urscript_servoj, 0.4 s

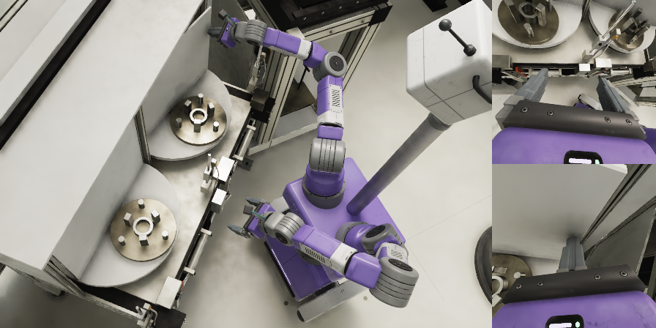R joints -50 -64 -60 92 71 -63 11, 172 -781 955, 34 -72 -61, -70 -63 34, 0. L joints 9 27 50 123 138 -20 11, 382 -112 908, 26 -62 -74, -86 -50 12, 94. Torso joints 54. Camera 725 246 2221, -30 -35 -89, -88 45 12
servoj([-0.8725, -1.1249, -1.0446, 1.6079, 1.2438, -1.0927, 0.1928]) # right
rq_move(255) # right
servoj([0.1615, 0.4783, 0.8743, 2.1399, 2.4030, -0.3412, 0.1857]) # left
rq_move(0) # left
set_torso([0.054])

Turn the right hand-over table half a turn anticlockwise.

servoj([-0.9446, -1.1560, -1.0825, 1.5111, 1.2068, -0.9728, 0.0846]) # right
rq_move(241) # right
servoj([0.1479, 0.4859, 0.8639, 2.1311, 2.3973, -0.3452, 0.1917]) # left
